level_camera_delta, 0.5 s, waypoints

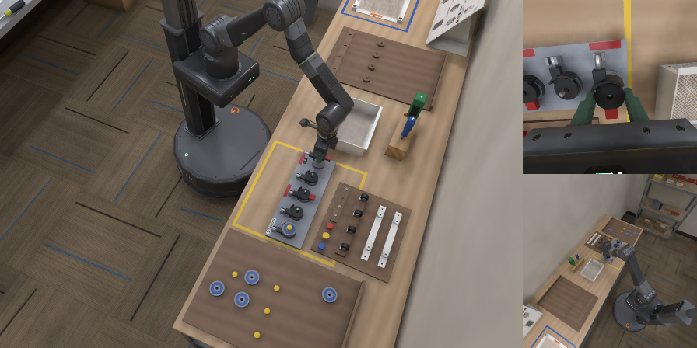R 229 1325 859, 0 100 1, 40 -1 92, 43. Base. Camera 2189, 0 86 50, 100 0 0

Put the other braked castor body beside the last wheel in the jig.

R500506499499500500487 B500500500
